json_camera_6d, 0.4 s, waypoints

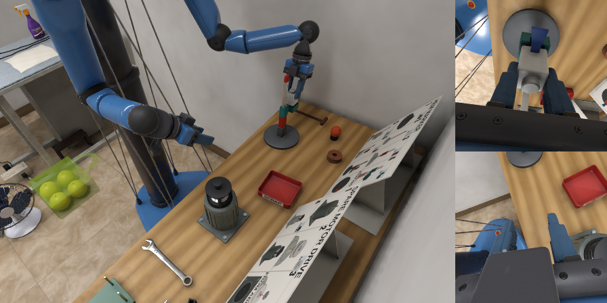R -73 -47 881, 60 13 79, 63 53 -57, 45. L 249 -223 1106, -12 83 55, 76 43 -49, 35. Base. Camera 855, -8 -69 -72
{"right": {"position": [-0.073, -0.047, 0.881], "rotation": [0.494, -0.838, -0.234, 0.630, 0.530, -0.568], "gripper": 0.045}, "left": {"position": [0.249, -0.223, 1.106], "rotation": [0.642, -0.359, 0.677, 0.758, 0.430, -0.491], "gripper": 0.035}, "base": [0.000, 0.000, 0.000]}

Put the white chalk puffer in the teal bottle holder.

{"right": {"position": [-0.073, -0.047, 0.881], "rotation": [0.493, -0.838, -0.234, 0.630, 0.530, -0.568], "gripper": 0.045}, "left": {"position": [0.250, -0.222, 1.107], "rotation": [0.642, -0.359, 0.678, 0.758, 0.430, -0.490], "gripper": 0.000}, "base": [0.000, 0.000, 0.000]}
